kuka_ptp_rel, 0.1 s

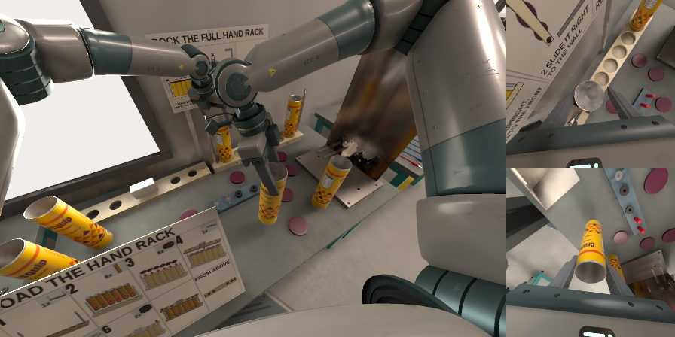R joints 119 23 -106 124 -59 92 29, 399 -135 271, -16 -33 -93, 90 -43 0, 62. L joints 112 10 -118 75 -72 56 28, 767 -11 237, 30 -18 -94, -51 -86 0, 82. Torso joints 700. Base. Camera 135 -17 624, 66 -14 -73, -21 -98 0

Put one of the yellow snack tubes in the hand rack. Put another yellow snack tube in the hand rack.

R: PTP_REL {A1 -0.44, A2 1.48, A3 -0.29, A4 -2.04, A5 -3.02, A6 1.86, A7 -7.46}
R: GRIP(52.3)
L: PTP_REL {A1 1.22, A2 0.66, A3 1.88, A4 -1.01, A5 1.90, A6 2.33, A7 -4.63}
